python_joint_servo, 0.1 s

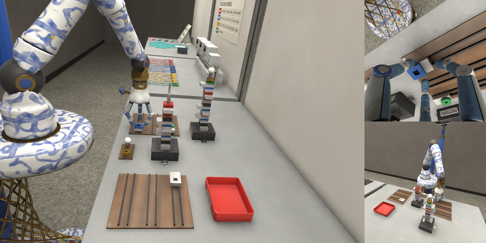R joints -33 31 7 118 -8 32 15, 376 250 45, 1 -2 -100, 86 52 0, 48, tips 0 -33 147, 26 15 147, -29 16 147. Torso joints 581. Base. Camera 441 -706 513, 12 89 -43, 99 -8 10
arm.servo_j([-0.584, 0.537, 0.115, 2.052, -0.144, 0.567, 0.263])
arm.gripper.move(0.048)
arm.move_thumb(0.000, -0.033, 0.147)
arm.move_index(0.026, 0.015, 0.147)
arm.move_middle(-0.029, 0.016, 0.147)
torso.move(0.581)
base.move(0.000, 0.000, 0.000)

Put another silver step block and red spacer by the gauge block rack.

arm.servo_j([-0.530, 0.421, 0.151, 2.041, -0.127, 0.693, 0.172])
arm.gripper.move(0.050)
arm.move_index(0.027, 0.016, 0.147)
arm.move_middle(-0.029, 0.017, 0.147)
